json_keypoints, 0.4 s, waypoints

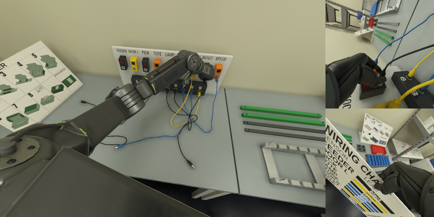R 287 -727 1273, -16 11 -98, 83 -52 -19, 0, tips 13 34 104, 18 43 105, 3 43 104, -10 42 102, -23 41 92. L 701 43 1028, 53 9 -85, -18 98 -1, 1, tips 14 -30 104, 14 -50 105, 6 -38 53, -9 -36 48, -18 -35 43. Base. Head 23 54. Camera 119 25 1532, 53 23 -81, 39 -92 0
{"right": {"points": [306.5, -739.7, 1390.5, 279.1, -721.6, 1274.6, 295.8, -732.0, 1270.8], "thumb": [12.9, 33.6, 103.8], "index": [18.0, 43.4, 105.0], "middle": [3.4, 42.9, 103.8], "ring": [-10.3, 41.7, 101.9], "little": [-23.3, 41.2, 91.7]}, "left": {"points": [637.8, 32.2, 1129.3, 699.1, 53.5, 1027.9, 702.9, 32.8, 1028.0], "thumb": [13.7, -29.9, 104.1], "index": [13.7, -49.5, 105.0], "middle": [5.7, -37.6, 53.1], "ring": [-8.5, -36.2, 47.7], "little": [-18.3, -35.4, 43.1]}, "base": [0.0, 0.0, 0.000], "head": [0.400, 0.951]}

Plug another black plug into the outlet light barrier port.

{"right": {"points": [306.5, -739.6, 1391.4, 279.0, -721.5, 1275.5, 295.7, -731.9, 1271.7], "thumb": [15.1, 64.5, 85.9], "index": [15.2, 21.4, 92.0], "middle": [3.8, 37.1, 100.2], "ring": [-9.7, 38.5, 100.5], "little": [-23.2, 41.0, 91.6]}, "left": {"points": [648.8, 38.4, 1128.6, 710.2, 59.3, 1027.1, 713.8, 39.6, 1027.2], "thumb": [16.6, -60.4, 88.2], "index": [20.0, -19.6, 87.0], "middle": [5.7, -37.6, 53.3], "ring": [-8.6, -36.3, 46.2], "little": [-18.0, -35.4, 43.1]}}
